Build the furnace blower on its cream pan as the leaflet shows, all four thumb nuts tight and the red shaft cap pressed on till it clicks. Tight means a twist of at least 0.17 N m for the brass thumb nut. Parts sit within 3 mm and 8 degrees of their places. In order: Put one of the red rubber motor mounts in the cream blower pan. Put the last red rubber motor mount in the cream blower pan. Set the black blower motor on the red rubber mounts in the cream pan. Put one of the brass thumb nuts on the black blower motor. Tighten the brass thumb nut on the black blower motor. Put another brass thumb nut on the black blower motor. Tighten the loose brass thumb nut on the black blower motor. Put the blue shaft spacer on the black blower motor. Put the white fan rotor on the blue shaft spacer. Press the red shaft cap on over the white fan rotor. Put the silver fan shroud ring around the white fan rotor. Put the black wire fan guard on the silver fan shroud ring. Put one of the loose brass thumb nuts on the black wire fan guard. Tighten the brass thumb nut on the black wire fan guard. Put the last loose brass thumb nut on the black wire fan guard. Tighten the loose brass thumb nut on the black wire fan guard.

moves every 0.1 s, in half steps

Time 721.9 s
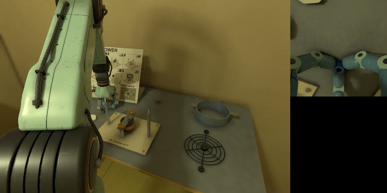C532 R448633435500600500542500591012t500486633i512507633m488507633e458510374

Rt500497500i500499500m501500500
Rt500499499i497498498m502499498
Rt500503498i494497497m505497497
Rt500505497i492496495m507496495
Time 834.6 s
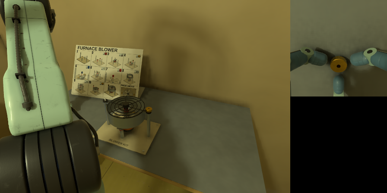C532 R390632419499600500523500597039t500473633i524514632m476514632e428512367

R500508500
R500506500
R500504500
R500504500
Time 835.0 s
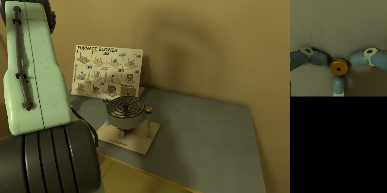C532 R390633419499600500523500597039t500473633i524514632m476514632e427512367

R500504500
R500504500
R500500500
hold
hold
Rm500500501
hold
hold
R500500500m499500501
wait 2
R500500500t500511500i490494500m510494500
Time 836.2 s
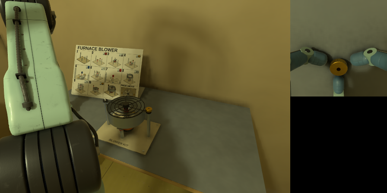C532 R390633419499600500523500597038t500473633i523514632m477514633e427512367

Rt500502499i498498499m503498499
Rt500504498i495497497m506497497
Rt500505497i492496495m508495495
Rt500507497i492495496m508495495
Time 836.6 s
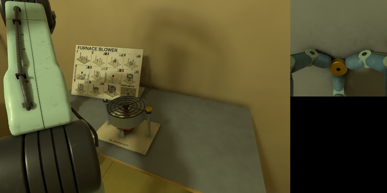C532 R390633419499600500523500597021t500480631i516509629m485509630e427512367

Rt500502502i499499503m502499503
Rt500498501i501501502m499501502
Rt500501499i497499498m503498498
Rt500504497i493496495m507496495
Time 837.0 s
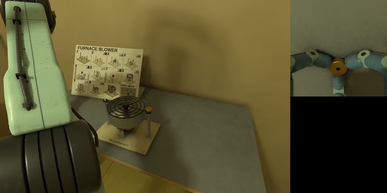C532 R390633419499600500523500597021t500480631i516509631m485509631e427512367

Ri494496496
Rt500506498i493496497m507496497
hold
hold
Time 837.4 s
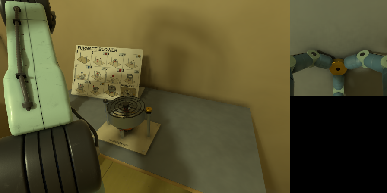C532 R390633419499600500523500597019t500481631i515509631m486508631e427512367

Rm507496496
hold
R504490498500496500500
R507474497500488500500
R521458493500472500500
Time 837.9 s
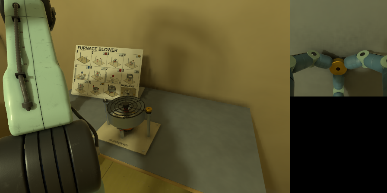C532 R391630419499600500517500599019t500481632i515509631m486508631e428510366

R541450489500448500500
R555446486500428500500
R563450484499418498500
R565454484499414498500
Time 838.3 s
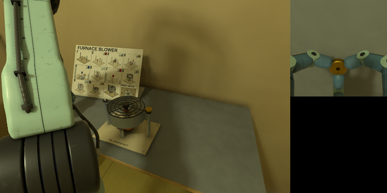C532 R403619416500600501463499593019t500481632i515509631m486508631e436499361

R565458484500412500500
R566460481500412500500
R566464481500412500500
R565462484499410498500
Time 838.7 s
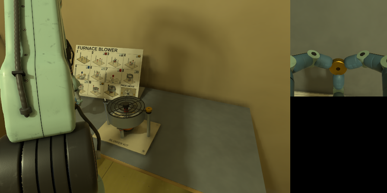C532 R418610412499600501413499549019t500481632i515509631m486508631e446490355

R565462484499410498500
R565464484500412500500
R565464484500414500500
R565462484499412498500
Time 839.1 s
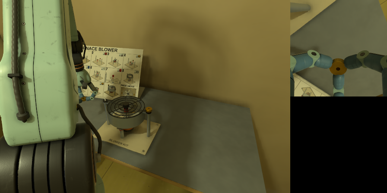C532 R432602408499600501401499485019t500481632i515509631m486508631e454482348

R566462481499410498500
R564464482500412500500
R565466484500412500500
R563472484500414500500
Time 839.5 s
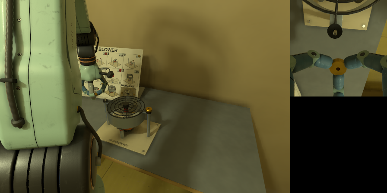C532 R447594404499600500432500427019t500481632i515509631m486508631e461477341

R558478484500418500500
R548492486499434498500
R536508492499454498500
R520514496500472500500
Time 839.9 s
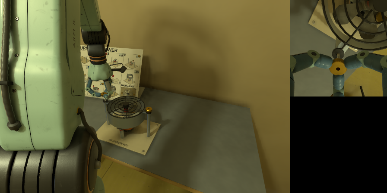C532 R456594402499600500469500405019t500481632i515509631m486508631e465475337

hold
hold
hold
R500502500499500498500
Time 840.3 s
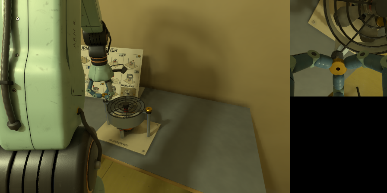C532 R456594402499600500472500404019t500481632i515509631m486508631e466475337

R500504500501500497500
R498506501
R498506501
R500508500
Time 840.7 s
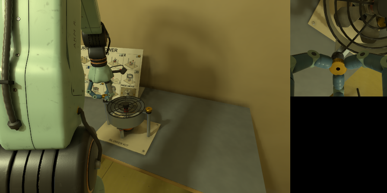C532 R456596402500600500472501404019t500481632i515509631m486508631e465475338

R500508500
R500506500
R500506500
R500506500
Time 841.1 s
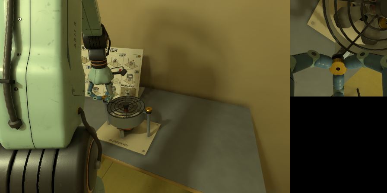C532 R456597402500600500472501404019t500481632i515509631m486508631e465476339

R500506500
R500504500
R500504500
R500504500
R500506500
hold
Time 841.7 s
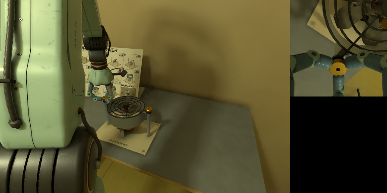C532 R456598402500600501472501404019t500481631i515509631m486508631e465476340

R500500500
hold
R500500500
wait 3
R500500500500530500500
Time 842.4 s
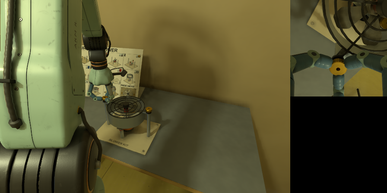C532 R456598402500600501472501404019t500481631i515509631m486508631e465476340

R500500500500564500500
R500502500500588500500
R500502500497604499500
R500500500497610499500
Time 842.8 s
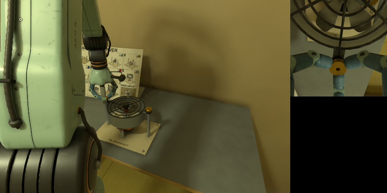C532 R456598402501600500421500439019t500481631i515508631m486509631e465476340

R500502500500612500500t500506497i493498497m506496497
R499502498500614500500
R499500498499612498500
R500502500499612498500
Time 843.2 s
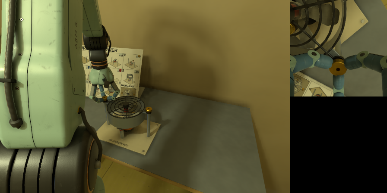C532 R456598402500600500402500519019t500482631i515509631m485509632e465476340

R500502500500614500500
R499502498500612500500
R499502498499612498500
R499502498497614499500m508496495
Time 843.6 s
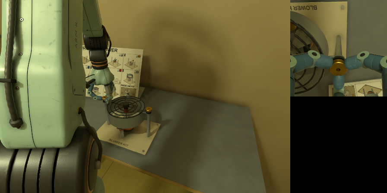C532 R456598402500600500450500586019t500482631i515510631m485509632e465476340

R499502498500612500500
R499502498500612500500
R499502498500612500500
R500502500499610498500
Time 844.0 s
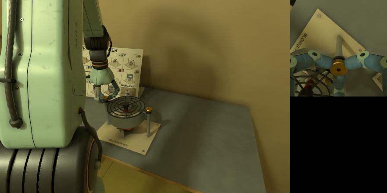C532 R456598402499600500532500595019t500482631i515510631m485510631e466476340

R500502500499612498500
R499502498500612500500
R499502498500612500500
R500502500499612498500t500504497i493496496m507494496
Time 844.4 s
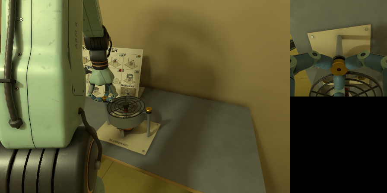C532 R456598402499600500592501539019t500482631i515510631m486510631e466476340

R500502500499614498500
R499502498500612500500
R499502498500610500500
R500502500499612498500
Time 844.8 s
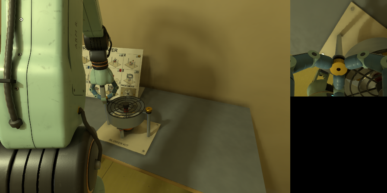C532 R457598402499600500590501457019t500482631i515509631m486509631e466476340

R498502501499610498500
R498502501499598498500
R500500500500576500500
R500500500500544500500
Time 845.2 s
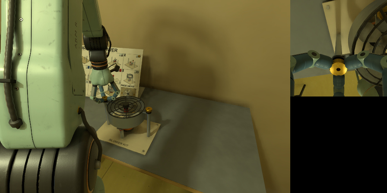C532 R456598402500600500539500408019t500482631i515509631m486509631e465476340

hold
hold
hold
R500502500t500502499i496498498m503498498
R500502500500494500500t500499500i499500500m501500500
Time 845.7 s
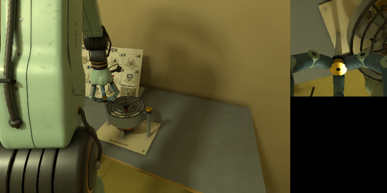C532 R456598402500600500533500406019t500481631i515509631m486509632e465476340

R500502500500468500500t500498500i502501500m498501500
R500502500500436500500t500496500i504502500m497502500
R500502500501408502500t500496500i504502500m496502500
R500500500501388502500m497502500
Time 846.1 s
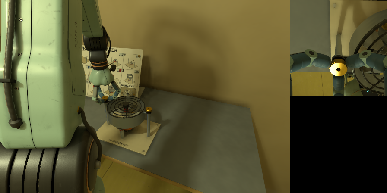C532 R456599402500600500570500429027t500477631i518511631m483510632e465476340

R500498500501384502500m497502500
R500500500501382502500t500499501i502501501m497502501
R500500500501380502500
R500500500500384500500
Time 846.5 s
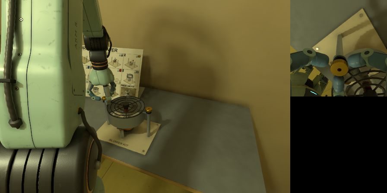C532 R456598402499600500599501510032t500475632i521512632m479512632e465476340

R500500500502384499500
R500500500501382502500
R500500500501382502500
R501500502501384502500
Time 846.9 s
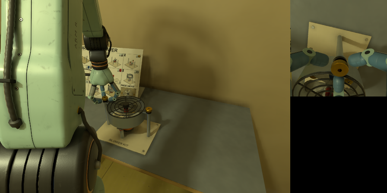C532 R456598402499600500555500584033t500475632i521512632m479513633e465476340

R500500500500384500500
R500500500500384500500
R500500500500382500500
R500500500501382502500
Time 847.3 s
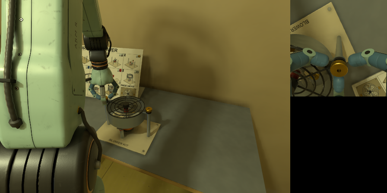C532 R456598402500600500470500595033t500475632i521512632m479513633e465476340

R500500500501380502500
R500500500500380500500
R500500500500382500500
R498500501500384500500
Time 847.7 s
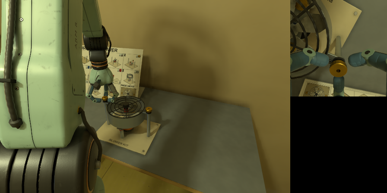C532 R456598402500600500406500535033t500475632i521512632m479513633e465476340

R500500500500384500500
R500500500501382502500
R500500500501382502500
R500500500500382500500
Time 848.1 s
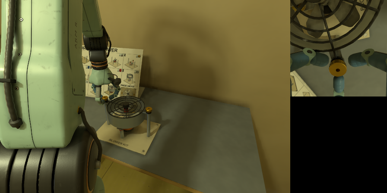C532 R456598402500600500413500450033t500475632i521512632m479513633e465476340

R500500500500380500500
R500500500501386502500
R500500500501400502500
R500500500500420500500
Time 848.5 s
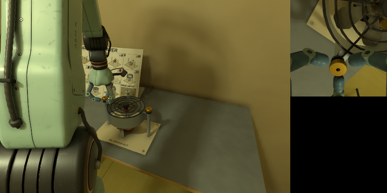C532 R456598402500600500480500402033t500475632i521512632m479513633e465476340

R500500500500456500500
R500500500500486500500
hold
hold
Rt500506500i496498500m504497500
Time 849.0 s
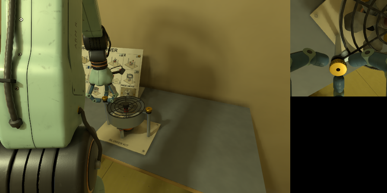C532 R456598402501600500500500400033t500475632i521512632m479513633e465476340

hold
Ri496497500m504497500
R500500500500506500500t500498500i496497500m505497500
R499500498500534500500t500498500i496497500
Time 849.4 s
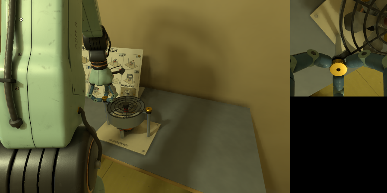C532 R456598402501600500499500400023t500480633i517510633m483509633e465476340

R499500498500566500500t500503498i496498497m505498497
R500500500500592500500t500511494i487493490m513493489
R501500502500608500500t500517489i479489482m520488481
R500500500499616498500t500516489i480489482
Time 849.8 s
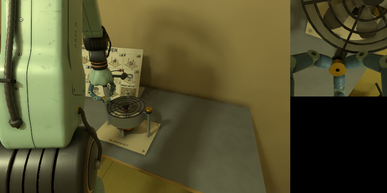C532 R456599402500600500438500421018t500482631i514508631m486509631e465476340

R500498500499618498500t500514491i481490484m518488484
R500498500499616498500i482490486m518488485
R500498500500616500500t500513492i483491487m517489486
R502498499500618500500t500512492i484491487m517489487
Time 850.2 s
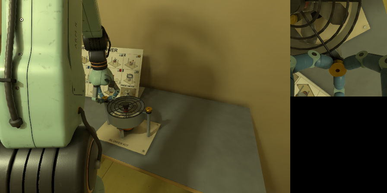C532 R456599402500600500400500498018t500482631i514508631m486509631e465476340

R502498499499618498500i484491488m516489487
R501498497499618498500t500511493m515489488
R501498497500618500500i485492489
R501498497500618500500m515490488
